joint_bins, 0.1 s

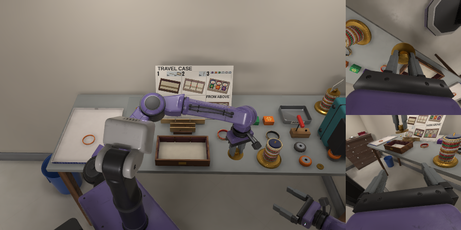R joints 82 45 73 60 152 92 -138, 580 -179 879, -8 98 -21, 100 8 0, 94. L joints 111 17 69 72 -35 -101 151, 571 67 947, 0 0 -100, -94 34 0, 29. Torso joints 671. Base. Camera -52 -296 1858, 44 55 -71, 77 -64 -2

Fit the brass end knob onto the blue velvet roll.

129 130 128 132 128 126 129 255 129 129 128 131 128 129 129 70 128 143 128 128
